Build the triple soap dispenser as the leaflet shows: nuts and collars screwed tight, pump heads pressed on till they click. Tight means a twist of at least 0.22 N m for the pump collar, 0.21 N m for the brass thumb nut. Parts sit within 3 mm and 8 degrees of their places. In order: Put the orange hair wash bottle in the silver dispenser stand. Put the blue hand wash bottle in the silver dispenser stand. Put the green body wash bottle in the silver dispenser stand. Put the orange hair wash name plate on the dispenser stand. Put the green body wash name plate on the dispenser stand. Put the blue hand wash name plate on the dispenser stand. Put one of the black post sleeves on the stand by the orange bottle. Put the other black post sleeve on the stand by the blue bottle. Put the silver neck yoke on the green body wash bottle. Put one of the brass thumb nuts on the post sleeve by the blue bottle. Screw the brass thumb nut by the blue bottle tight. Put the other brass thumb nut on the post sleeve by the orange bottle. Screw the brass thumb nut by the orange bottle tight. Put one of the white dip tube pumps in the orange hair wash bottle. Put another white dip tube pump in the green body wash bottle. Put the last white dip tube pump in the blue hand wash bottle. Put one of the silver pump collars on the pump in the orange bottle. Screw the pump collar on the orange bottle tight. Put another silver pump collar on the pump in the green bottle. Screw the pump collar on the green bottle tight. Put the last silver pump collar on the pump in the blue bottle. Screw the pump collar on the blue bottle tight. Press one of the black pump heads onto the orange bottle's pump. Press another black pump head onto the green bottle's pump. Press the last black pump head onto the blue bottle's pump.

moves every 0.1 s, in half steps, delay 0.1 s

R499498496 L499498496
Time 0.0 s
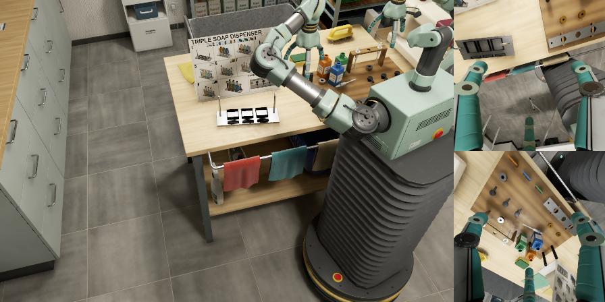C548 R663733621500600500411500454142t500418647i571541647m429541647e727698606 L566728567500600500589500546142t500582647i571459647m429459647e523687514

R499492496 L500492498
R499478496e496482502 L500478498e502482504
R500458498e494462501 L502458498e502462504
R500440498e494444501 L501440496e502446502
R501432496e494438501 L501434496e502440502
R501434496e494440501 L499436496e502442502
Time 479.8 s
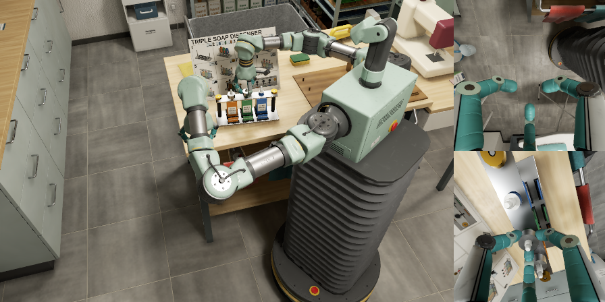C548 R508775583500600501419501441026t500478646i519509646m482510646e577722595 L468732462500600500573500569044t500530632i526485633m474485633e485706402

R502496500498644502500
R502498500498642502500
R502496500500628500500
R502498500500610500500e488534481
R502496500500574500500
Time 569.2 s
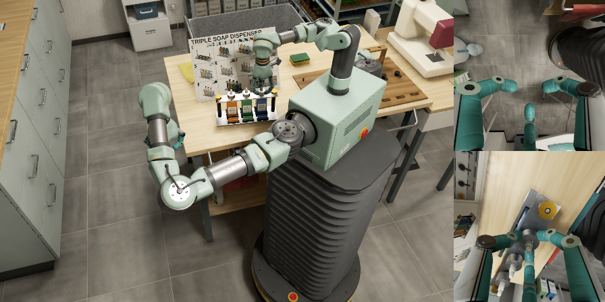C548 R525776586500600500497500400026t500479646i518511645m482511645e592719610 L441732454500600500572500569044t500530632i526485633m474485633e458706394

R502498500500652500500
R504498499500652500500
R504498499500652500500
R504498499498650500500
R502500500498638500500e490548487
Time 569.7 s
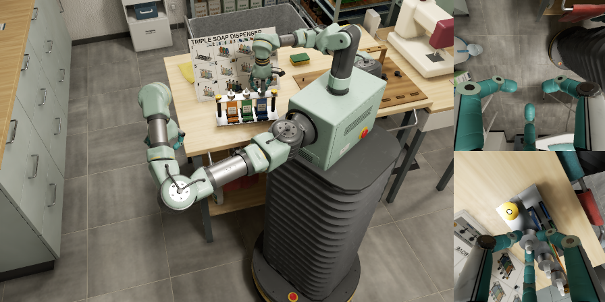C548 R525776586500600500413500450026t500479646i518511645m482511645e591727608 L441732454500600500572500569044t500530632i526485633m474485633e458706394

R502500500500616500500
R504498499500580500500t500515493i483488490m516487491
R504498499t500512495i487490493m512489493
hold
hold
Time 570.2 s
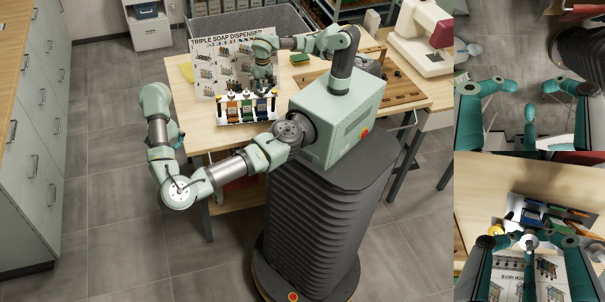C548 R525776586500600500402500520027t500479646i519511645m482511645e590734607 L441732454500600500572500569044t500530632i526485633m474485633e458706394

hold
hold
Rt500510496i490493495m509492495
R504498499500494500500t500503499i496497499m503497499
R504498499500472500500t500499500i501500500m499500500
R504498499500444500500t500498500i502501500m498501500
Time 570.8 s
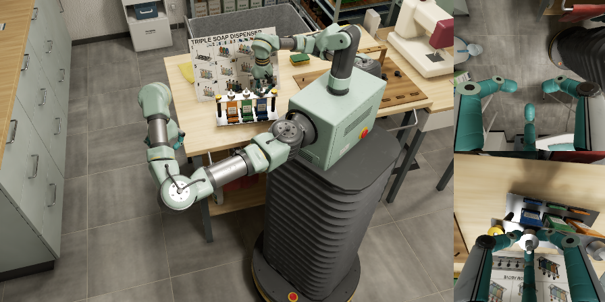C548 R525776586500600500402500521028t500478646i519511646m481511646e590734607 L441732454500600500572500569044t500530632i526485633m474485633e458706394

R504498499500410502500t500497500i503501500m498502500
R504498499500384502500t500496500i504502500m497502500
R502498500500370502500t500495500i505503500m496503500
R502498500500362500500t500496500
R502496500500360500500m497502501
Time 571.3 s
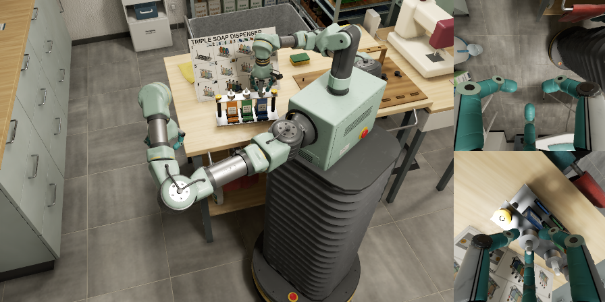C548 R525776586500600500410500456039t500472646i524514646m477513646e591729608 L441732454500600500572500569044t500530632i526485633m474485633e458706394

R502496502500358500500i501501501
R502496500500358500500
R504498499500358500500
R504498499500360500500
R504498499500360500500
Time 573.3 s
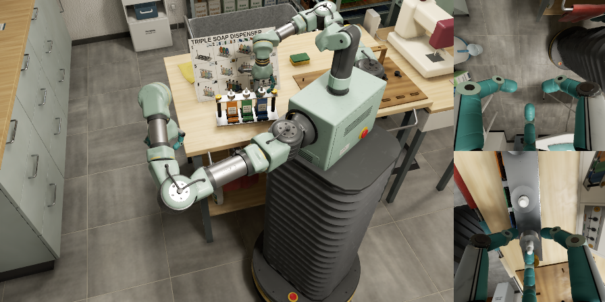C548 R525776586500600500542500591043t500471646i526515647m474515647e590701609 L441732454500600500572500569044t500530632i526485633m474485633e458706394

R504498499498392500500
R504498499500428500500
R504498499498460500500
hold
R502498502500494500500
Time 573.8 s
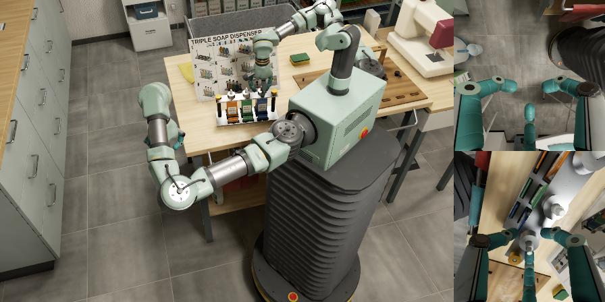C548 R525776586500600500485500599043t500471646i526515647m474515647e589698608 L441732454500600500572500569044t500530632i526485633m474485633e458706394

hold
hold
R504496499t500504500i496497500m504498500
R506496499t500511500i490494500m510494500
R506496499500502500500t500505499i493496498m507496498
R506496499500508500500t500502500i497498500m502499500
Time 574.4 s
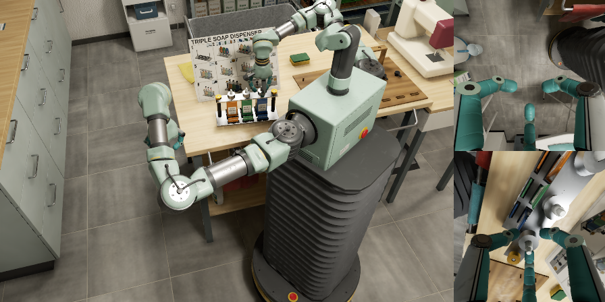C548 R525776586500600500484500599036t500474646i522513647m477513647e589698608 L441732454500600500572500569044t500530632i526485633m474485633e458706394

R506498499500530500500t500502499i497498498m504498498
R504498499500560502500t500511496i487493494m513492494
R504498499500596502500t500519492i478487487m523487487
R504498499500622500500t500521490i474486484m525484484e505532505
R504498499500640500500t500517492i477489487m522486487
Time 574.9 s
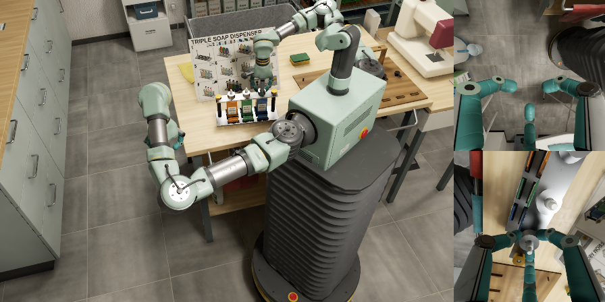C548 R525776586500600500510500600027t500479646i519509646m482512646e590699609 L441732454500600500572500569044t500530632i526485633m474485633e458706394

R504498501500648500500t500513495i481492491m517488491
R504498501500652500500t500514494i479492490m518487490
R504498501500652500500t500516493i477491488m520485488
R504498501500652500500t500518491i474490486m523484486
R504498499500652500500t500519491i474489485m524484485
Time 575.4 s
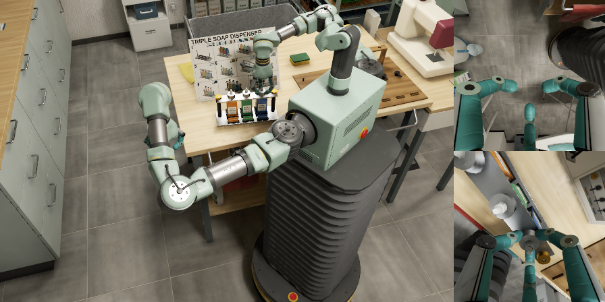C548 R525776586500600500588500548026t500479646i519509646m482512646e591705610 L441732454500600500572500569044t500530632i526485633m474485633e458706394

R504496499500652500500
R502496500500652500500
R502496500500652500500
R502498498500652500500
R502498500500652500500
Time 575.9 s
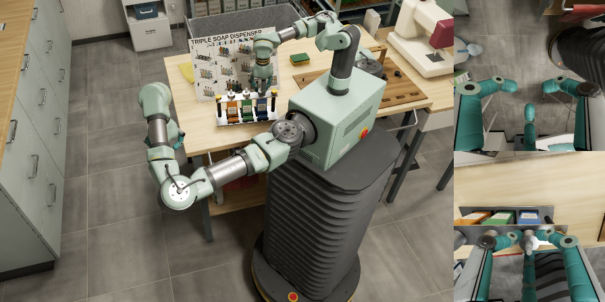C548 R525776586500600500587500450026t500479646i518509646m482511646e592712610 L441732454500600500572500569044t500530632i526485633m474485633e458706394

R504498499500650500500
R504498499500632500500
R504496499500610500500i474490485
R502496500500594500500
R502498500500580500500
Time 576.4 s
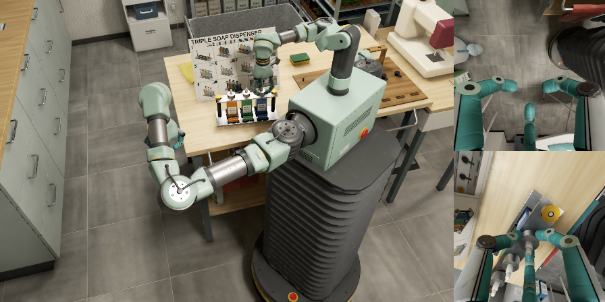C548 R525776586500600500510500401026t500479646i518509646m481511646e592718610 L441732454500600500572500569044t500530632i526485633m474485633e458706394

R504498499500558500500
hold
Ri473491485m524482484
hold
hold
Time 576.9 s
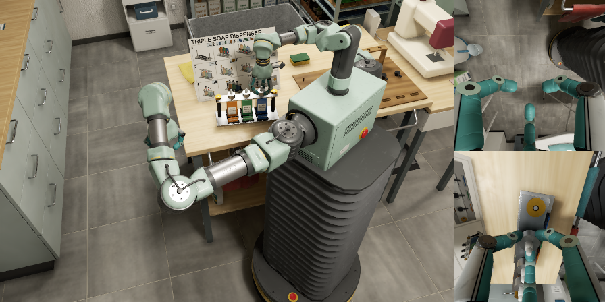C548 R525776586500600500474500403026t500480646i518509646m482512646e592721610 L441732454500600500572500569044t500530632i526485633m474485633e458706394

hold
R502496500500528500500
R502496500500552500500
R502496500500550500500i472493485m523481484
R504496499500534500500
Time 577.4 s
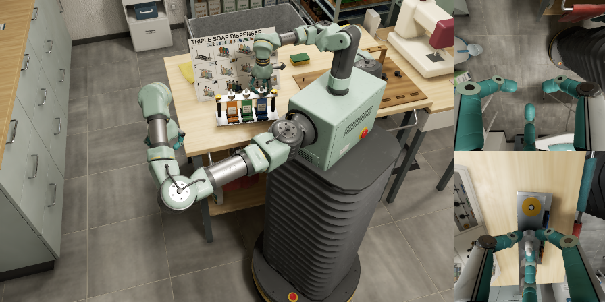C548 R525776586500600500460500408026t500480646i519508646m483513646e592722609 L441732454500600500572500569044t500530632i526485633m474485633e458706394

hold
Rt500518491i471496485m521479484
hold
hold
Ri470497485m520477485
hold
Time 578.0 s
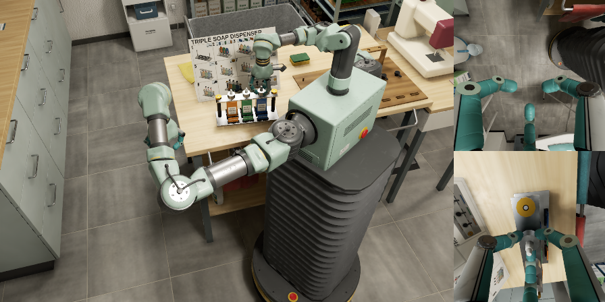C548 R525776586500600500451500413026t500480646i519508646m483514646e592723609 L441732454500600500572500569044t500530632i526485633m474485633e458706394

hold
Ri469498485
hold
hold
R504496499500518500500i469499484m520476484
R504496499500530500500
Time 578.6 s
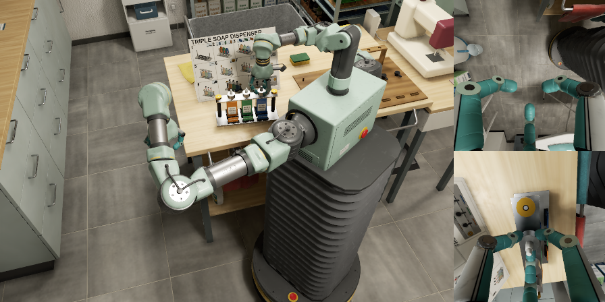C548 R525776586500600500451500413026t500480646i519508646m482513646e592723609 L441732454500600500572500569044t500530632i526485633m474485633e458706394

R504496499500530500500
hold
hold
Rt501517491i468501484m519474483
hold
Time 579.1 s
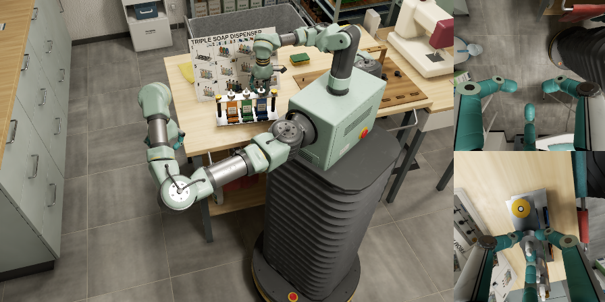C548 R525776586500600500441500420026t500480646i519508646m482514646e592724609 L441732454500600500572500569044t500530632i526485633m474485633e458706394

R502496500500504500500
Rt501513494i475498489m518481488
Rt500505498i492499497m506493497
Rt500499500i501501500m499500500
Rt500498500i501502500m498500500
Rt500497500i502503500m497501500
Rt500496500i503503500m496501500
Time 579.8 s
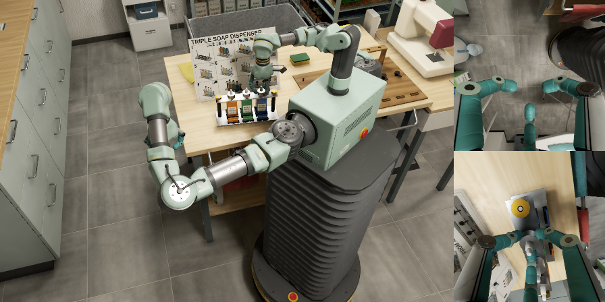C548 R525776586500600500440500420030t500478646i521508646m481516647e592724609 L441732454500600500572500569044t500530632i526485633m474485633e458706394

Rt500489500i509508500m490503500
Ri508507500m492501500
hold
Ri502502500
hold
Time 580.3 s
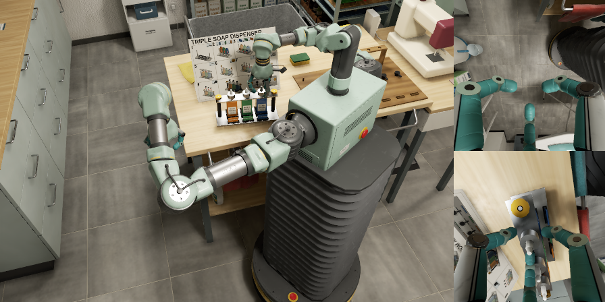C548 R525776586500600500439500421050t500467646i529516646m472517647e592724609 L441732454500600500572500569044t500530632i526485633m474485633e458706394

Rt500500501
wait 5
R504474501
R506450501
R504430501
R504426501
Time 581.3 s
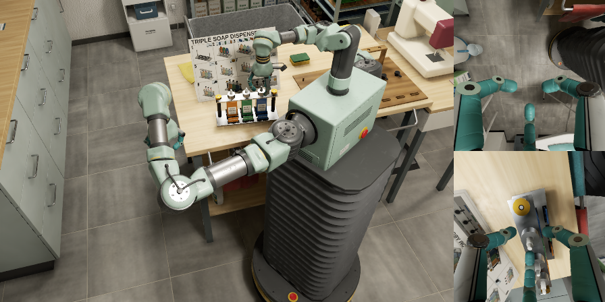C548 R526772586500600500439500421051t500467647i529516646m472517647e592722609 L441732454500600500572500569044t500530632i526485633m474485633e458706394

R513436506500494500500
R523452509500488500500
R538472513500480500500
R550486516500472500500
R574502525500458500500
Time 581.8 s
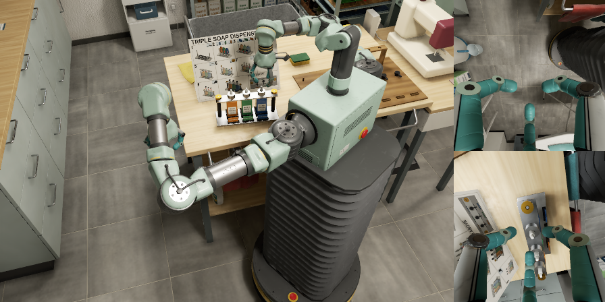C548 R529762588500600500445500417051t500467647i529516646m472517647e594714610 L441732454500600500572500569044t500530632i526485633m474485633e458706394

R595512534500442500500
R618522543500430500500
R631530548500422500500
R638534551500418500500
R639538549500414500500
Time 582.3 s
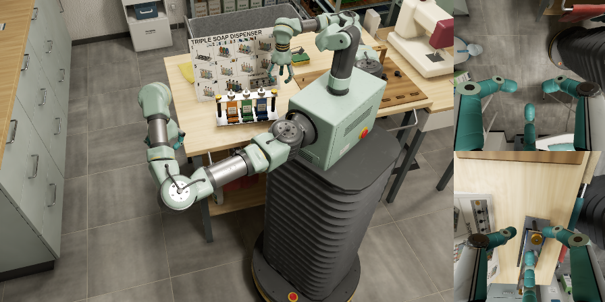C548 R549766595500600500483500401051t500467647i529516646m472517647e614713612 L441732454500600500572500569044t500530632i526485633m474485633e458706394

R639538547500414500500
R639540543500414500500
R641536546500414500500
R646534552500414500500
R646528554500412500500
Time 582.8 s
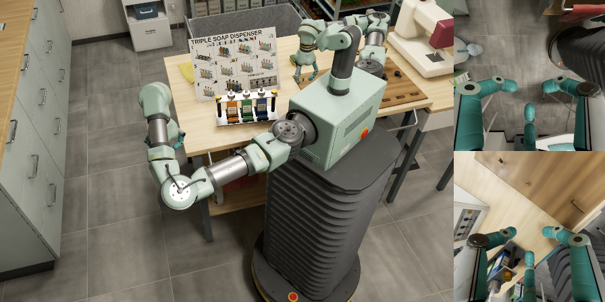C548 R575773605499600500540500408051t500467647i529516646m472517647e644713607 L441732454500600500572500569044t500530632i526485633m474485633e458706394

R644528552500412498500
R641526548502412500500
R639526547502414500500
R641530546502414500500
R641534548502414500500
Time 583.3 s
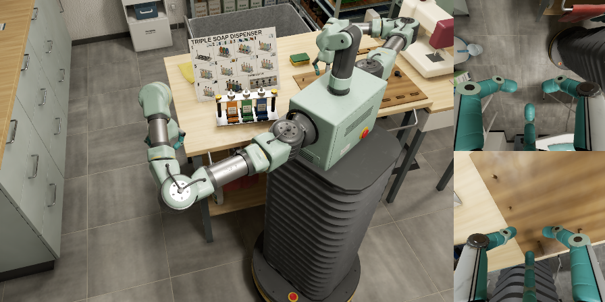C548 R603779615499600500584500446051t500467647i529516646m472517647e668713593 L442732454500600500572500569044t500530632i526485633m474485633e458706394

R642536552502412500500
R642536552500412500500
R640534553502412498500
R639532549502414500500
R641532548502414500500e530494466
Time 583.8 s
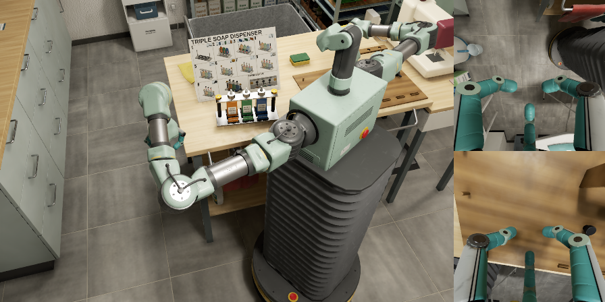C548 R630787625499600499600501501051t500467647i529516646m472517647e681711581 L442732454500600500572500569044t500530632i526485633m474485633e458706395

R643532546502414500500e525498473
R639532547502414500500e514500482
R629530548502418500500e505502493
R610528540502430498500
R584524530502446498500
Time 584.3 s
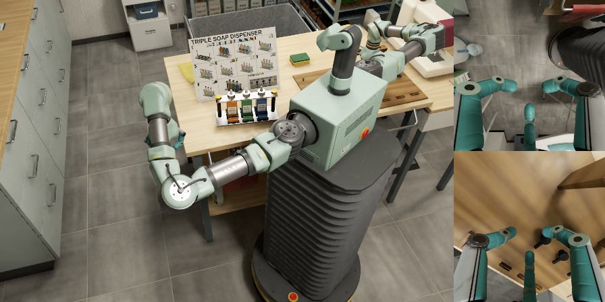C548 R657794635499600500584501555051t500467647i529516646m472517647e685710575 L442732455500600500572500569044t500530632i526485633m474485633e458706395

R553516517502466498500
hold
hold
R504498498500498500500
hold
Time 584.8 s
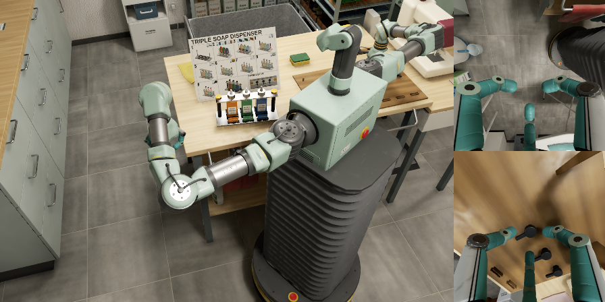C548 R665796638500600500572500570051t500467647i529516646m472517647e685711576 L442732455500600500572500569044t500530632i526485633m474485633e458706395

hold
hold
R500498498
hold
R498498498
R496500497
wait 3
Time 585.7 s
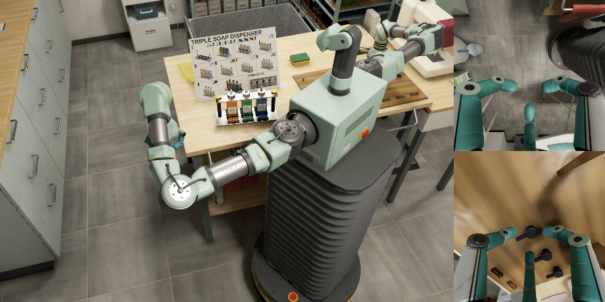C548 R665797638500600500572500570051t500467647i529516646m472517647e685711576 L442732455500600500572500569044t500530632i526485633m474485633e458706395

hold
R502510502500498500500
R502524504
R503536506
R502538504
R502528502
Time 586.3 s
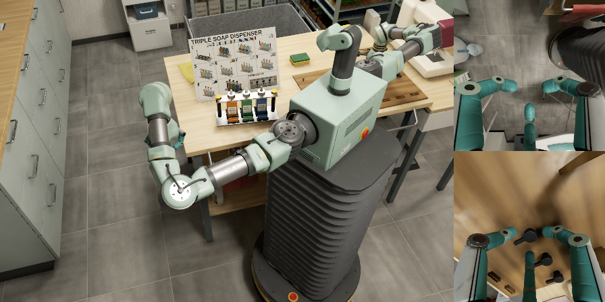C548 R665801639500600499571500570051t500467647i529516646m472517647e684711578 L442732455500600500572500569044t500530632i526485633m474485633e458706395

hold
hold
hold
hold
R502496498500498500500t500509500i493496500m507495500
Rt500513500i490495500m510493500
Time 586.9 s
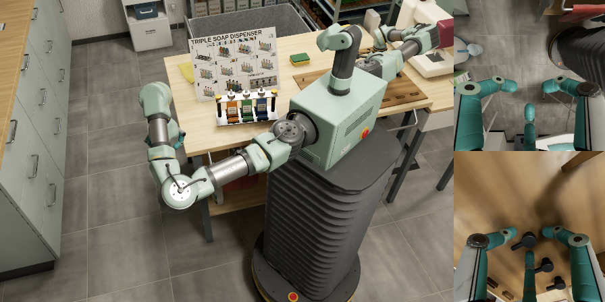C548 R665804639500600500571500570050t500467647i529516646m472517647e682712579 L442732455500600500572500569044t500530632i526485633m474485633e458706395

Rt500513500i490494500m510493500
Rt500512500i489494500m511494500
Rt500506500i491495500m505497500
R502494498t500500499i495498500m505497500
R502478498t500507497i495497497m505497497
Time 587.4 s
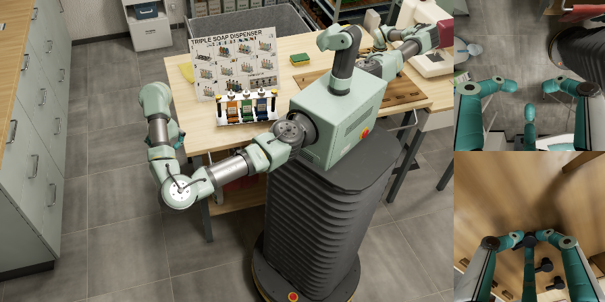C548 R665804639500600500571500571023t500481648i517510648m484509647e682712579 L442732454500600500572500569044t500530632i526485633m474485633e458706395

R500460500t500515493i486491491m515492491
R494452497t500522489i477486484m523487485
R479456491502502500500t500520490i478486485m521488486
R451462480t500516492i482488489m516490490
R422466470500502500500i483488490
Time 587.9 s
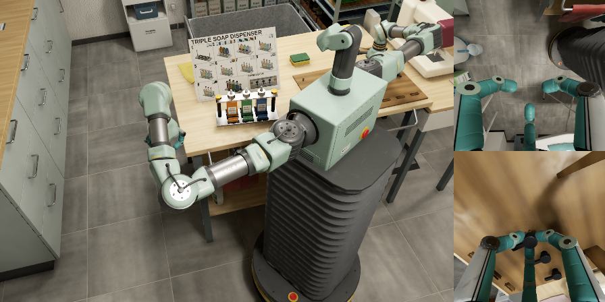C548 R664797639500600500571500571019t500483647i516510646m485509646e684711577 L442732455500600500572500569044t500530632i526485633m474485633e458706395

R394468463500502500500
R376468461
R366466459500502500500
R361462457500504500500
R363460455
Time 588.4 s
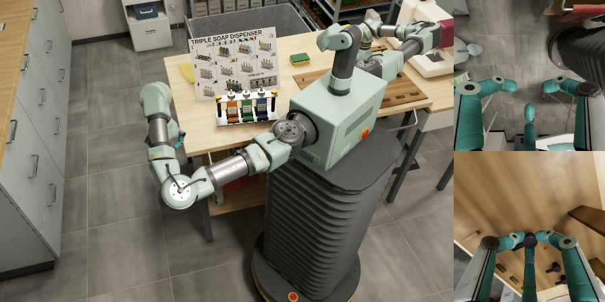C548 R642791632500600500572500570020t500483647i516510646m485509646e683710578 L442732455500600500572500569044t500530632i526485633m474485633e458706395

R365458451
R368460448500502502500
R368460448500504502500
R368460448
R368460448e429510563
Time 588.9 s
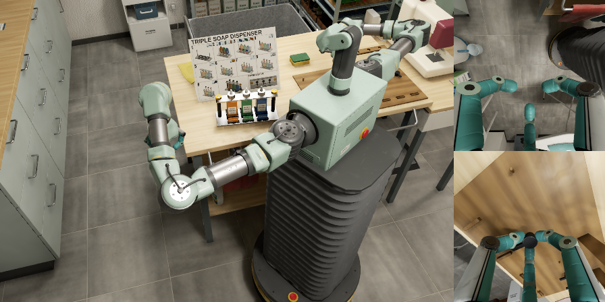C548 R615784623500600500573500568020t500483647i516510646m485509646e676712586 L442732455500600500572500569044t500530632i526485633m474485633e458706395

R369458450498502500500e418506567
R369456450e406500570
R365454453500504500500
R361454455i483487489m516490491
R361456455500504500500
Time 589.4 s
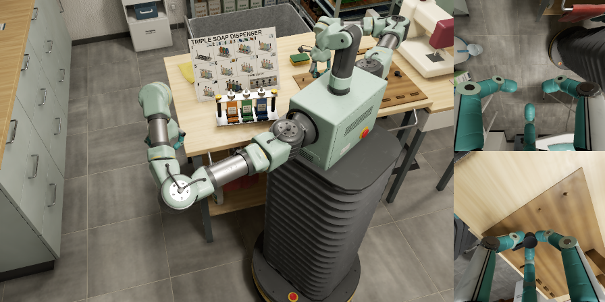C548 R589776614500600500575500566020t500483647i516510646m485509646e660713599 L442732454500600500572500569044t500530632i526485633m474485633e458706394

R361462455
R365462455
R365460455500502502500
R367460454500504502500
R367462453
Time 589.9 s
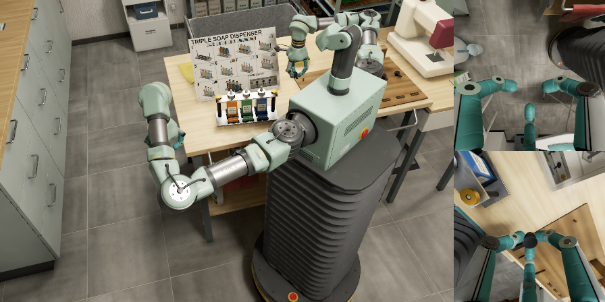C548 R562768605500600500576500565020t500483647i516510646m486509646e635712609 L441732454500600500572500569044t500530632i526485633m474485633e458706394

R367460451
R365458451500502500500
R364460449500502500500
R364466449500504502500
R365472451
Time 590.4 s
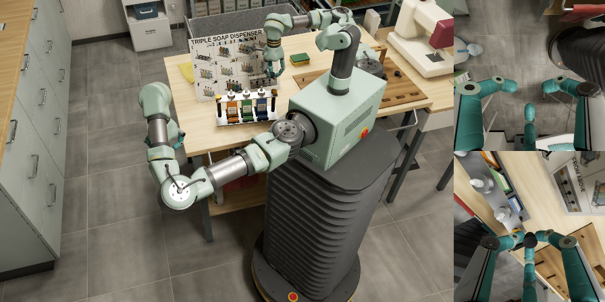C548 R535761596500600500577500564020t500483647i516510646m486509646e606709612 L441732454500600500572500569044t500530632i526485633m474485633e458706394

R365478453
R365482455500502502500
R369490454
R373498452500504500500
R381508455i482485488m517489490
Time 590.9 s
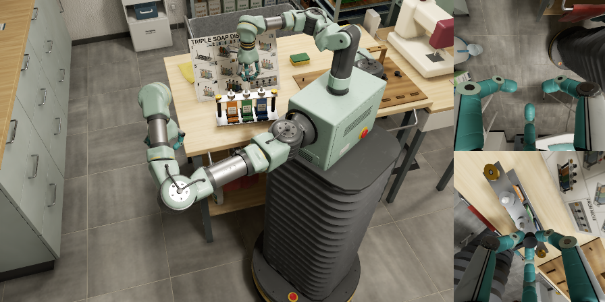C548 R508758587500600500578500562020t500483647i516510646m485509646e578705606 L441732454500600500572500569044t500530632i526485633m474485633e458706394

R409522463t500518491i479484486m519488489
R439534478t500520489i477483483m521487486e439528463
R470530488t500521489i476483483m522486486e467530480
R489518495t500516492i482486488m515490491
Rt500515493i483486489
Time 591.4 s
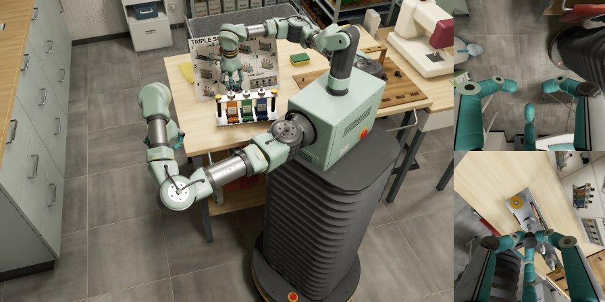C548 R492763582500600500579500561019t500483647i516509646m486508646e561708597 L441732454500600500572500569044t500530632i526485633m474485633e458706394

R502500500500500502500
hold
hold
hold
hold
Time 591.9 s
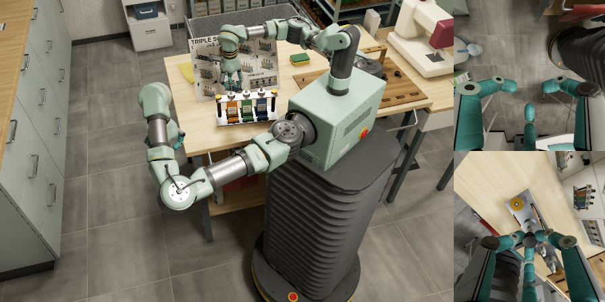C548 R492763582500600500579500561020t500482647i517509646m486508646e561709597 L441732454500600500572500569044t500530632i526485633m474485633e458706394

R506498501
R508496501
hold
R506496501
hold
Rt500516492m514491492
